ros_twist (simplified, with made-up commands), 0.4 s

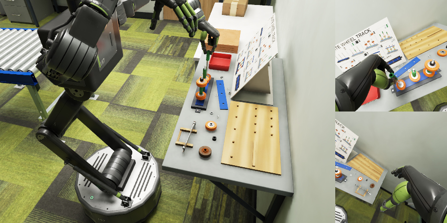R 405 -134 1282, 0 0 -100, 100 0 0, 96, tips 15 -12 123, 21 106 124, 4 106 125, -13 107 122, -28 104 102. L 460 283 988, 1 -26 -97, -100 0 -1, 3, tips 15 -33 124, 16 -58 125, 6 -44 66, -10 -42 59, -22 -40 53. Base. Camera 595 -816 1599, -22 71 -67, 96 27 -3

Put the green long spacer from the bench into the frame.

right_twist: {linear: {x: 0.000, y: 0.000, z: 0.000}, angular: {x: 0.00, y: 0.00, z: 0.00}}
right_gripper: {position: 0.096}
right_thumb: {thumb_x: 0.000, thumb_y: 0.000, thumb_z: 0.000}
right_index: {index_x: 0.000, index_y: 0.000, index_z: 0.000}
right_middle: {middle_x: 0.000, middle_y: 0.000, middle_z: 0.000}
right_ring: {ring_x: 0.000, ring_y: 0.000, ring_z: 0.000}
right_little: {little_x: 0.000, little_y: 0.000, little_z: 0.000}
left_twist: {linear: {x: 0.000, y: -0.001, z: -0.086}, angular: {x: 0.00, y: 0.00, z: 0.00}}
left_gripper: {position: 0.000}
left_thumb: {thumb_x: 0.000, thumb_y: 0.000, thumb_z: 0.000}
left_index: {index_x: 0.000, index_y: 0.000, index_z: 0.000}
left_middle: {middle_x: 0.000, middle_y: 0.000, middle_z: 0.000}
left_ring: {ring_x: 0.000, ring_y: 0.000, ring_z: 0.000}
left_little: {little_x: 0.000, little_y: 0.000, little_z: 0.000}
cmd_vel: {linear: {x: 0.000, y: 0.000}, angular: {z: 0.000}}
